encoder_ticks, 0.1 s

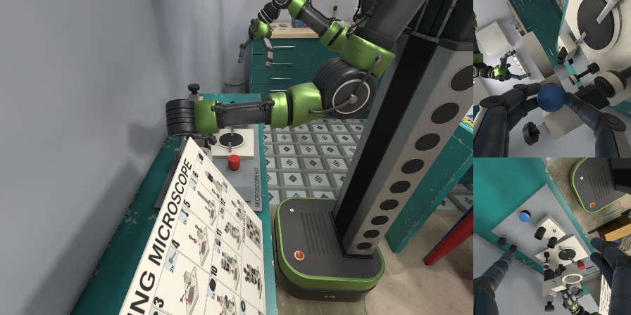R joints 19 -20 141 8 -77 -161, 388 -261 1023, 17 30 -94, -87 50 0, 109, tips 0 -64 145, 12 62 147, -12 63 146. L joints 4 14 72 49 -79 -133, 534 42 941, -24 -96 -17, 58 0 -82, 29, tips 0 24 145, 12 -23 146, -12 -23 146. Torso joints 714. Base. Camera 394 696 1279, 6 -78 -62, -100 -6 -2
2266,1815,3652,2142,1171,220,109,0,-64,145,12,62,147,-12,63,146,2097,2207,2864,2606,1144,530,29,0,24,145,12,-23,146,-12,-23,146,714,0,0,2048

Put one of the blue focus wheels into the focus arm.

2266,1815,3652,2142,1171,220,110,0,-64,145,12,63,147,-12,63,147,2088,2206,2866,2606,1151,537,14,0,10,141,12,-12,142,-12,-11,142,714,0,0,2048
